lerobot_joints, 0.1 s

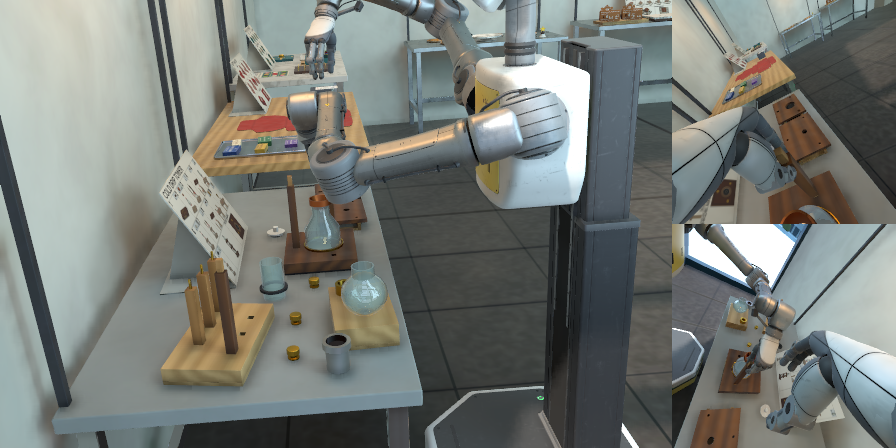R joints 27 111 -2 100 142 -83 -42, 462 -481 465, 0 0 -100, 45 89 0, 73, tips 11 6 134, 26 95 136, 7 95 136, -11 43 71. L joints 78 -1 -59 84 75 -65 10, 479 -339 222, -17 -5 -98, -7 100 -4, 6, tips 16 -34 134, 17 -64 135, 7 -48 68, -11 -46 61. Torso joints 655. Base. Camera 456 1425 727, 1 -94 -35, -100 2 -7
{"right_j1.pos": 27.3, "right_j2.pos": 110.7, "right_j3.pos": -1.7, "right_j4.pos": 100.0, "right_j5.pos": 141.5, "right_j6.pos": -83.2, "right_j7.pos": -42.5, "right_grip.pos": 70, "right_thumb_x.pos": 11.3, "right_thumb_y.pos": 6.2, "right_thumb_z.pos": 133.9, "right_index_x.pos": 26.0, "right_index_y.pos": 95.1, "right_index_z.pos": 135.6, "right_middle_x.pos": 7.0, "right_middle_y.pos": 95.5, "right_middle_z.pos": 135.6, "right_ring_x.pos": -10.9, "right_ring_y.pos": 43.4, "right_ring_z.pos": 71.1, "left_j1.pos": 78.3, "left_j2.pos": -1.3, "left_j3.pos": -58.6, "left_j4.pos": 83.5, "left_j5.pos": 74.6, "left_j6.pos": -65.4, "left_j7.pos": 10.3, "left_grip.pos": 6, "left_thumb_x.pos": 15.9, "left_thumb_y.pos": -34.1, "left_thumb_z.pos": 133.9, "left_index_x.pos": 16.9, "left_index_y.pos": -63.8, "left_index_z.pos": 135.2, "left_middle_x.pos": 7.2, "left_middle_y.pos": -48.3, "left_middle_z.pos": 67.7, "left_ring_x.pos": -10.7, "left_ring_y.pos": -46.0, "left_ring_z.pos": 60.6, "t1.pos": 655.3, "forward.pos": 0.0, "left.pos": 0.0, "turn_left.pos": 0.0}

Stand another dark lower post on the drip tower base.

{"right_j1.pos": 27.3, "right_j2.pos": 110.6, "right_j3.pos": -1.7, "right_j4.pos": 100.0, "right_j5.pos": 141.5, "right_j6.pos": -83.2, "right_j7.pos": -42.4, "right_grip.pos": 71, "right_thumb_x.pos": 11.4, "right_thumb_y.pos": 5.7, "right_thumb_z.pos": 133.9, "right_index_x.pos": 25.9, "right_index_y.pos": 95.2, "right_index_z.pos": 135.6, "right_middle_x.pos": 7.0, "right_middle_y.pos": 95.6, "right_middle_z.pos": 135.6, "right_ring_x.pos": -11.0, "right_ring_y.pos": 43.0, "right_ring_z.pos": 71.1, "left_j1.pos": 78.0, "left_j2.pos": -1.4, "left_j3.pos": -58.9, "left_j4.pos": 83.5, "left_j5.pos": 74.1, "left_j6.pos": -65.2, "left_j7.pos": 10.8, "left_grip.pos": 0, "left_thumb_x.pos": 18.9, "left_thumb_y.pos": -62.1, "left_thumb_z.pos": 122.9, "left_index_x.pos": 22.3, "left_index_y.pos": -36.8, "left_index_z.pos": 123.3, "left_middle_x.pos": 7.1, "left_middle_y.pos": -48.3, "left_middle_z.pos": 67.6, "left_ring_x.pos": -10.6, "left_ring_y.pos": -45.5, "left_ring_z.pos": 60.5, "t1.pos": 655.3, "forward.pos": 0.1, "left.pos": 0.0, "turn_left.pos": 0.0}
